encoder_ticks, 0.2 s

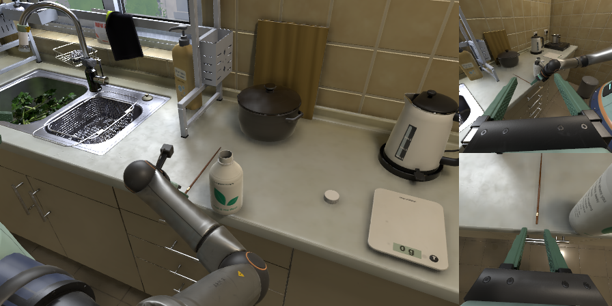R joints 52 9 -69 95 -161 87 72, 518 19 35, 60 8 -80, 0 -99 -11, 36. L joints -3 37 58 143 -67 86 -10, 304 249 320, 62 -75 -24, -76 -65 5, 80. Torso joints 330. Camera -5 -370 666, 72 32 -61, 40 -92 -1
2639,2156,1265,3123,217,3035,2870,36,2014,2474,2704,3675,1287,3027,1930,80,330

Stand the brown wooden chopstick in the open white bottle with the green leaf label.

2722,2134,1218,3040,284,3018,2869,36,2014,2474,2705,3675,1287,3027,1930,80,330
